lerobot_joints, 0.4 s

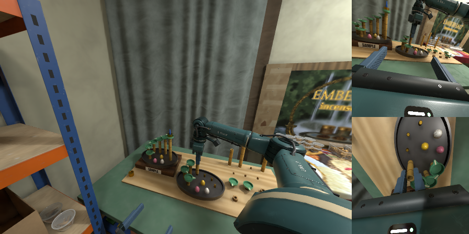R joints 69 75 -65 90 -96 95 -18, 441 -470 119, 0 0 -100, -53 85 0, 17. L joints 28 22 -73 111 155 7 57, 344 -156 111, 33 -94 7, -94 -34 0, 110. Torso joints 357. Base. Head -38 18. Camera 103 -57 529, 75 -58 -31, -61 -79 0
{"right_j1.pos": 69.0, "right_j2.pos": 74.8, "right_j3.pos": -65.1, "right_j4.pos": 90.3, "right_j5.pos": -95.5, "right_j6.pos": 94.6, "right_j7.pos": -17.8, "right_grip.pos": 16, "left_j1.pos": 27.6, "left_j2.pos": 22.0, "left_j3.pos": -73.0, "left_j4.pos": 111.5, "left_j5.pos": 155.3, "left_j6.pos": 6.7, "left_j7.pos": 57.4, "left_grip.pos": 100, "t1.pos": 356.9, "forward.pos": 0.0, "left.pos": 0.0, "turn_left.pos": 0.0, "pan.pos": -37.9, "tilt.pos": 17.9}

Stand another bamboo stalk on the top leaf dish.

{"right_j1.pos": 68.7, "right_j2.pos": 74.8, "right_j3.pos": -65.2, "right_j4.pos": 90.3, "right_j5.pos": -95.6, "right_j6.pos": 94.1, "right_j7.pos": -17.9, "right_grip.pos": 13, "left_j1.pos": 27.6, "left_j2.pos": 22.0, "left_j3.pos": -73.0, "left_j4.pos": 111.5, "left_j5.pos": 155.3, "left_j6.pos": 6.7, "left_j7.pos": 57.4, "left_grip.pos": 100, "t1.pos": 356.8, "forward.pos": 0.0, "left.pos": 0.0, "turn_left.pos": 0.0, "pan.pos": -37.9, "tilt.pos": 17.9}
